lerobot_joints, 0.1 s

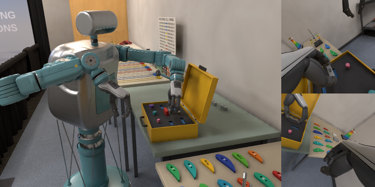R joints 97 90 -69 139 74 -77 51, 425 -337 982, 0 0 -100, 100 -1 0, 16, tips 15 31 125, 22 62 126, 4 62 125. L joints 96 10 -83 74 93 -53 6, 552 -101 916, -18 -16 -97, -51 86 -5, 35, tips 15 -21 124, 21 -71 125, 4 -71 125. Torso joints 214. Base. Camera 838 -1060 1347, -39 86 -33, 92 40 -5
{"right_j1.pos": 97.1, "right_j2.pos": 90.0, "right_j3.pos": -68.7, "right_j4.pos": 138.8, "right_j5.pos": 73.9, "right_j6.pos": -76.7, "right_j7.pos": 51.3, "right_grip.pos": 17, "right_thumb_x.pos": 15.3, "right_thumb_y.pos": 31.3, "right_thumb_z.pos": 124.5, "right_index_x.pos": 21.6, "right_index_y.pos": 62.2, "right_index_z.pos": 125.7, "right_middle_x.pos": 4.4, "right_middle_y.pos": 62.4, "right_middle_z.pos": 125.2, "left_j1.pos": 96.0, "left_j2.pos": 9.8, "left_j3.pos": -83.3, "left_j4.pos": 74.0, "left_j5.pos": 92.5, "left_j6.pos": -53.0, "left_j7.pos": 5.8, "left_grip.pos": 36, "left_thumb_x.pos": 14.8, "left_thumb_y.pos": -21.2, "left_thumb_z.pos": 124.2, "left_index_x.pos": 20.7, "left_index_y.pos": -70.7, "left_index_z.pos": 125.3, "left_middle_x.pos": 3.9, "left_middle_y.pos": -71.1, "left_middle_z.pos": 125.0, "t1.pos": 214.2, "forward.pos": 0.0, "left.pos": 0.0, "turn_left.pos": 0.0}

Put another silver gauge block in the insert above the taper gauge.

{"right_j1.pos": 97.2, "right_j2.pos": 90.1, "right_j3.pos": -68.6, "right_j4.pos": 138.9, "right_j5.pos": 74.0, "right_j6.pos": -76.7, "right_j7.pos": 51.3, "right_grip.pos": 16, "right_thumb_x.pos": 14.6, "right_thumb_y.pos": 31.6, "right_thumb_z.pos": 124.5, "right_index_x.pos": 21.6, "right_index_y.pos": 62.1, "right_index_z.pos": 125.8, "right_middle_x.pos": 4.4, "right_middle_y.pos": 62.3, "right_middle_z.pos": 125.2, "left_j1.pos": 94.7, "left_j2.pos": 6.7, "left_j3.pos": -83.6, "left_j4.pos": 69.8, "left_j5.pos": 91.5, "left_j6.pos": -51.7, "left_j7.pos": 4.3, "left_grip.pos": 21, "left_thumb_x.pos": 16.2, "left_thumb_y.pos": -37.5, "left_thumb_z.pos": 120.4, "left_index_x.pos": 20.3, "left_index_y.pos": -59.0, "left_index_z.pos": 122.5, "left_middle_x.pos": 4.2, "left_middle_y.pos": -65.6, "left_middle_z.pos": 123.4, "t1.pos": 214.0, "forward.pos": 0.1, "left.pos": -0.1, "turn_left.pos": 0.0}
